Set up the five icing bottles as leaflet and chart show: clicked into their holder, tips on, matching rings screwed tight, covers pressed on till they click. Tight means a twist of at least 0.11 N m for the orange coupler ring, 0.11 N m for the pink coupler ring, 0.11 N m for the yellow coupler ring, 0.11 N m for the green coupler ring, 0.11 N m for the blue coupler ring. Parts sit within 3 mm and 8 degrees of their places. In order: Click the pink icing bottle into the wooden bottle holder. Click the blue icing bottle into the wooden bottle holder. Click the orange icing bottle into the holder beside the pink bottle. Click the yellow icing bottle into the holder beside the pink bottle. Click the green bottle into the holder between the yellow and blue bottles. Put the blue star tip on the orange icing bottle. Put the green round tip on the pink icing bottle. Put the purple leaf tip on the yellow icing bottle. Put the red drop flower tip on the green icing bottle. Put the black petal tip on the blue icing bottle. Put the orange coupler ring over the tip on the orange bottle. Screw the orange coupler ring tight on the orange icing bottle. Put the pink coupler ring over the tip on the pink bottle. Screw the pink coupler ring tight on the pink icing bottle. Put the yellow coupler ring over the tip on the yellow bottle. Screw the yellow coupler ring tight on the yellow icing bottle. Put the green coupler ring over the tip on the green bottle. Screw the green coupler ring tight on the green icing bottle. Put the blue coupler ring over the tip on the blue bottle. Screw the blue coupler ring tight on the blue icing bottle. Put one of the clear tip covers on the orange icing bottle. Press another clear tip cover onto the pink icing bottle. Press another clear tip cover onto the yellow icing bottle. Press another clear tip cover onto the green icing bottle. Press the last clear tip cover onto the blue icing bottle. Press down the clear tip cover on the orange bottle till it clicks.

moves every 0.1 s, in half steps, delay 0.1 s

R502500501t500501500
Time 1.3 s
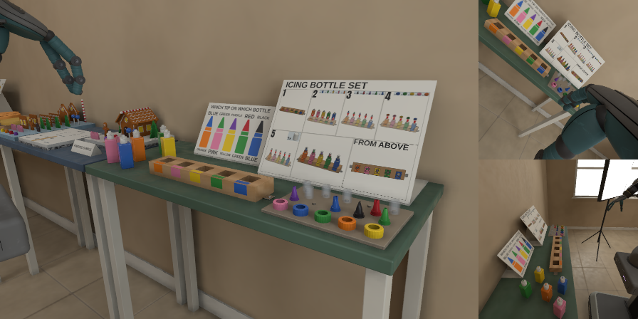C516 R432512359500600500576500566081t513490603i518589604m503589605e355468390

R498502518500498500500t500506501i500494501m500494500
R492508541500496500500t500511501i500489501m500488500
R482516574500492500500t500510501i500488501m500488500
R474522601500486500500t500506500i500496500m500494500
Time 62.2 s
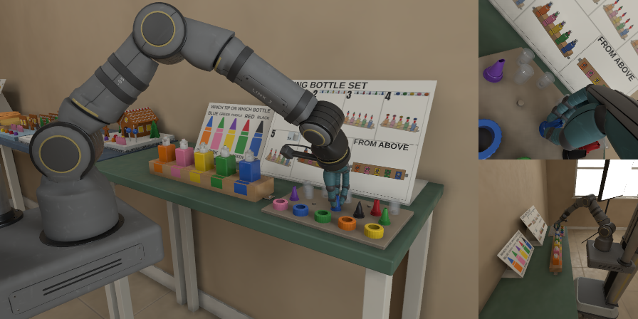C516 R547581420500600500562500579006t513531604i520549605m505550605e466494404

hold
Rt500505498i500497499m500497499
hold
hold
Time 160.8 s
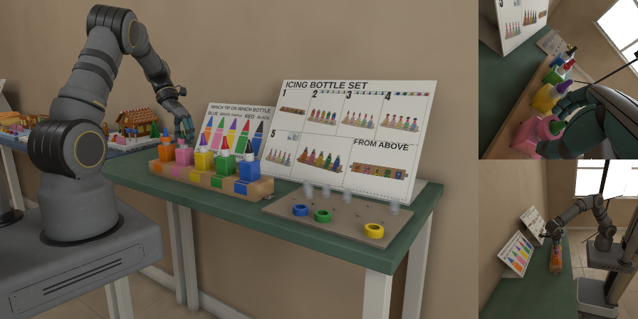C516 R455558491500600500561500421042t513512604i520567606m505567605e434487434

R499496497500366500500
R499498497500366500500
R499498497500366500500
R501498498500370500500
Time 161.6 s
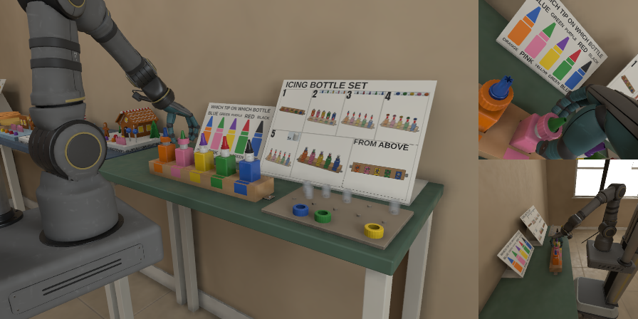C516 R455558490500600498575501566042t513512604i520567606m505567605e420475404

R505496503502426501500
R506498502502430501500
R504500501500426500500
R503500499500420500500
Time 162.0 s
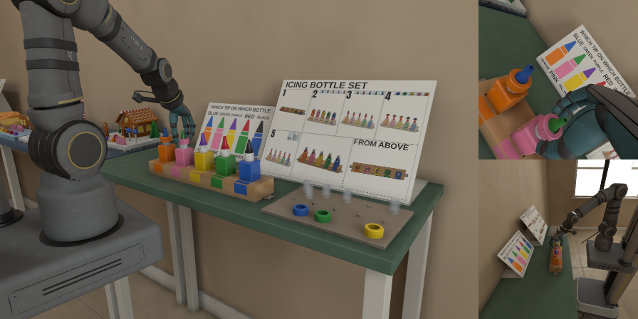C516 R455558491500600499538501593042t513512604i520567606m505567605e421475401

R502498501502416501500
R501498503502404501500
R502496504502388501500
R503498502502374501500
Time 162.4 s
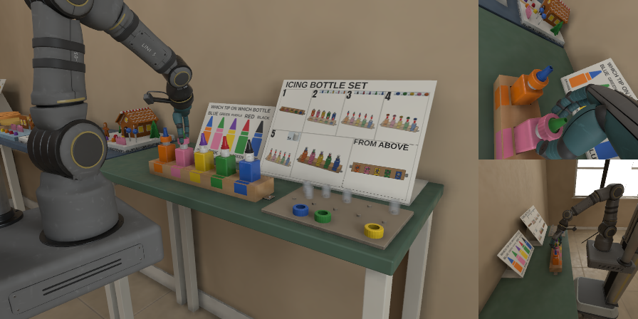C516 R455558490500600499490501600042t513512604i520567606m505567605e425475405

R504498501502366501500
R503500499502364501500
R501502498500364500500
R501502498500366500500
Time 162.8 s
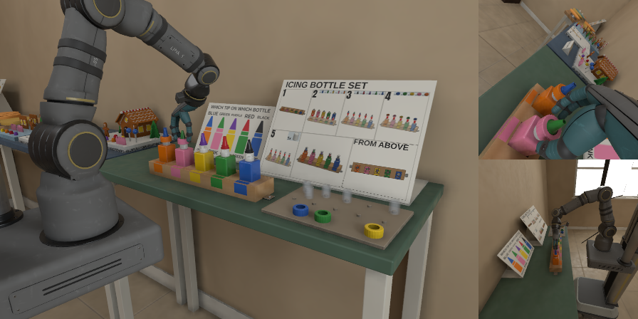C516 R455557491501600500424500565042t513512604i520567606m505567605e434479418

R501502498499366502500t500501500i500499500
R501500498499366502500t500505500i500495500m500495500
R501500498497366501500
R500500500498380499500t500505500i500494500m500495500
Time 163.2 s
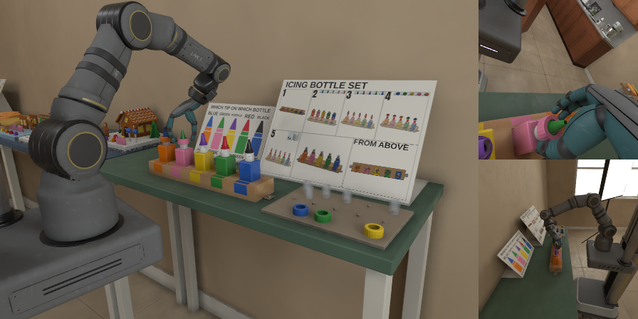C516 R455558491500600500400500490040t513513604i520565606m505566605e443489432

R502500501498402499500t500504500i500494500m500495500
R500502500500434500500t500504500i500494500m500496500
R501504498t500499500m500495500
R501504498500488500500t500501500i500497499m501500500
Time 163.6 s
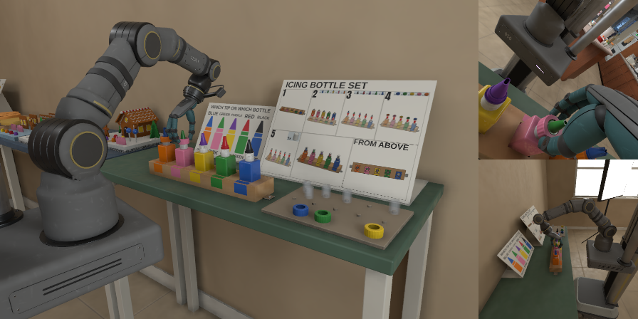C516 R455558491500600500425500434029t513518605i520559606m505559605e444496440

R503506499t500508498i500495498m500498499
R502504501500514500500t501515496i499493498m500496498
R503504499500536500500t501517496i499491498m500494498
R501502498500568500500m500494498
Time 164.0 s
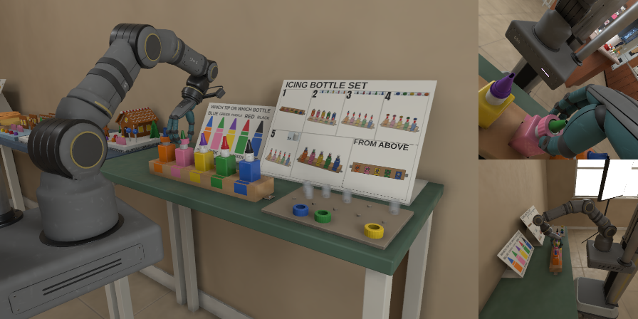C516 R455558491500600500428500431027t513519604i520558605m505558605e444496440

R501502498500600500500i499490498m500493498
R501502498500622500500
R501502498500634500500t503516496i498491498
R501502498500636500500
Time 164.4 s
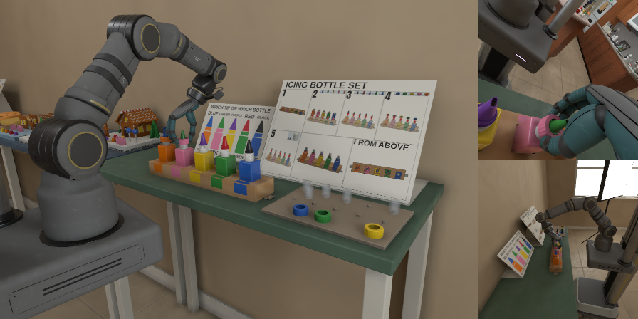C516 R455559491500600500404500474026t512519604i521557605m505558604e444491434

R503502499500638500500
R503502499500638500500
R503502499500638500500
R502502497502638501500
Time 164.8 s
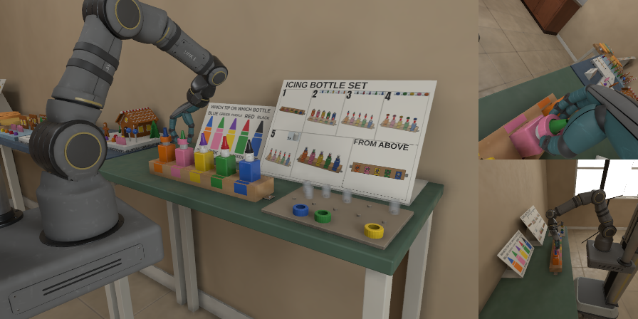C516 R455559491501600500414501551026t513519604i520557605m505558604e438481421

R502502497502636501500
R502502497502626501500
R502502497500608500500
R502502497500594500500
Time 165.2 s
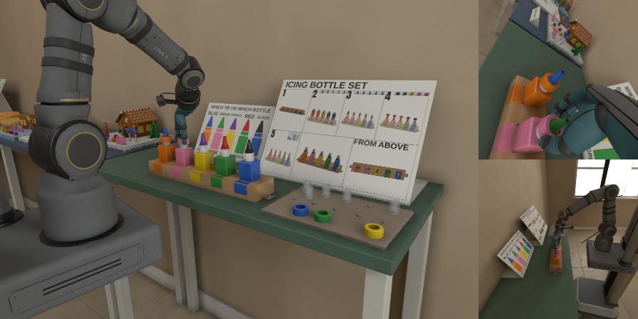C516 R455559491500600500476500597026t513519604i520558605m505558605e427476408

R502502497500584500500
R501502498500576500500
R500502500500570500500
R500502500500568500500
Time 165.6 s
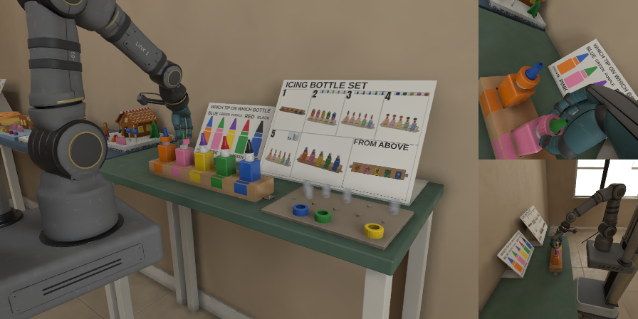C516 R455559491500600499528501596026t513520604i520558606m505558605e422475402

R500502500500572500500
R501502498500582500500
R503502499499592497500
R503502499499606497500
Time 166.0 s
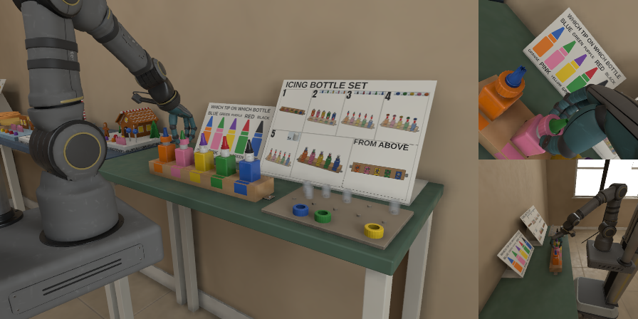C516 R455559491499600499564501577026t513520604i520558606m505558605e420475403

R503502499499620497500
R503502499501630498500
R503502499501636498500
R503502499498636499500
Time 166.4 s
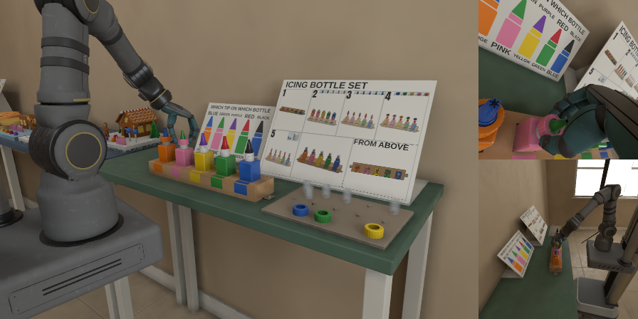C516 R455559491499600500598501520026t513520604i520558606m505558605e426476413

R501502498498638499500
R501502498498636499500
R502502497498636499500
R502502497497622501500
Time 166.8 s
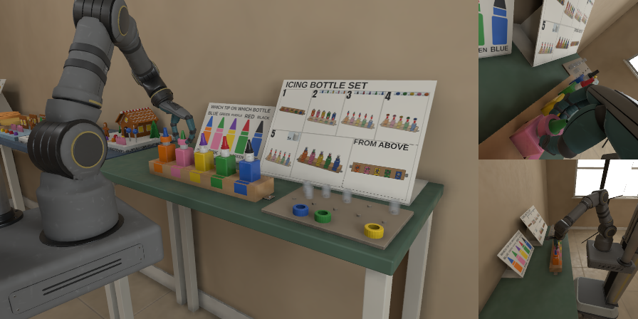C516 R455559491500600501588501452026t513520604i520558606m505558605e433484430

R502502497497600501500t503515496m500494498
R501502498499568502500t501507499i499496499m500497499
R501500498500536500500t499500500i500501500m500501500
Rt499499500
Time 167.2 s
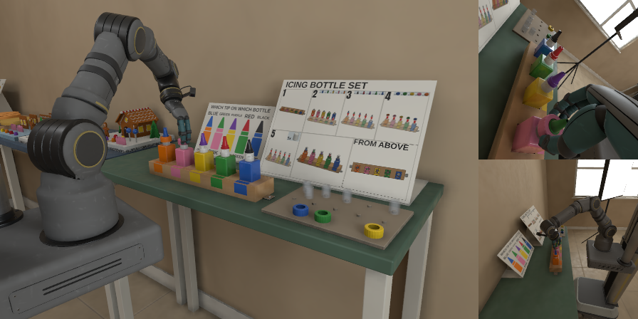C516 R455559491500600500534500406026t514519604i520558606m505558605e437492439

Rt500499500i500502500m500502500
Rt501498500i500502500m500502500
Rt501497500i500503500m500504500
Rt500494500i500507500m500506500
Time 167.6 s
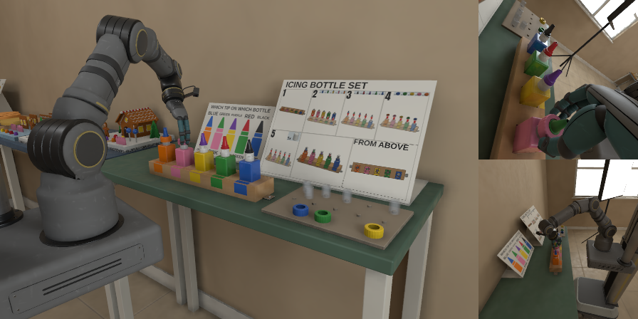C516 R455559491500600500529500404032t513517604i520561606m505560605e437493440

Rt500496500
hold
Rt500499500
R501498498
R501496498500498500500
R501496498500480500500
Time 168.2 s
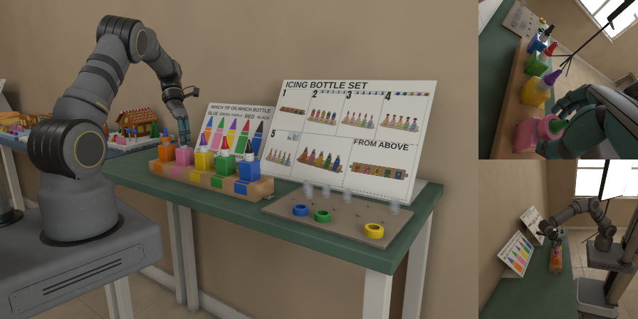C516 R455559491500600500528500404042t513512604i520567606m505566605e437493440

R503496499500456500500
R503496499500422500500
R501496498500394500500
R501496498500374500500i500499500
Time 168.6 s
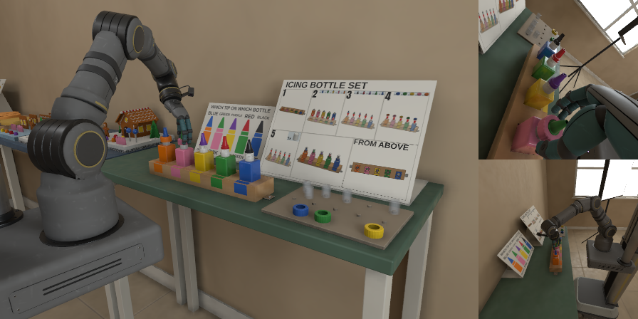C516 R455559491500600500548500412042t513512604i520567606m505566605e435490437

R499496497500366500500
R501496498500366500500
R501498498500366500500
R501498498500366500500
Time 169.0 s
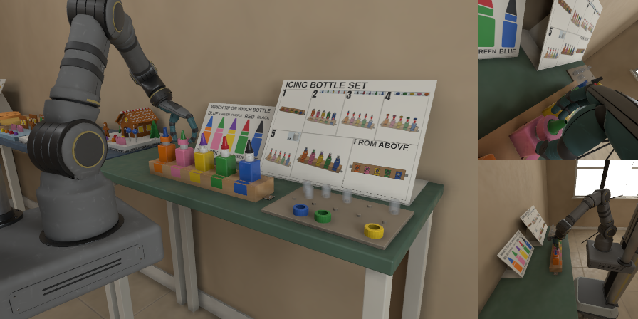C516 R455558491500600500595500470042t513512604i520566606m505566605e430480424

R499498497500368500500
R499498497500376500500
R500498500502388501500
R502498501502400501500
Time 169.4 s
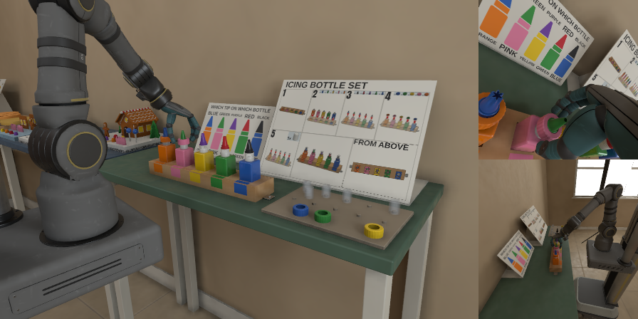C516 R455558491500600499592500538042t513512604i520566606m505566605e422475407

R503498502502412501500
R504498501502424501500
R504498501502430501500
R504498501500430500500
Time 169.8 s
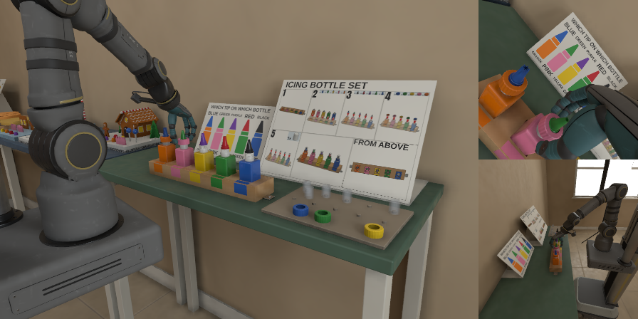C516 R455558490500600499551501586042t513512604i520566606m505566605e420475402

R504498501500424500500
R502498501502418501500
R501498503502410501500
R501498503502396501500
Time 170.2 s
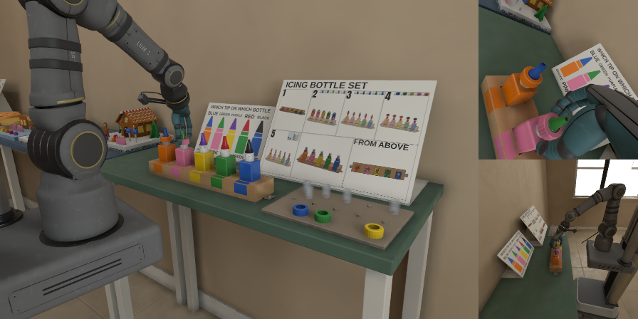C516 R455558490500600498510502599042t513512604i520566606m505566605e423475403

R503498502502380501500
R502500501502370501500
R503500499502366501500
R501500498502364501500
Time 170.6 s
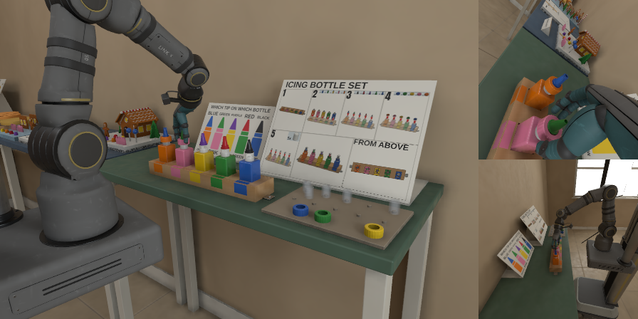C516 R455558491501600499447501585042t513512604i520566606m505566605e430477413

R503500499499364502500
R501502498499364502500
R503502499497366501500t500504500i500496500m500497501e533558581
R501500498500366500500t500505500i500494500m500496501
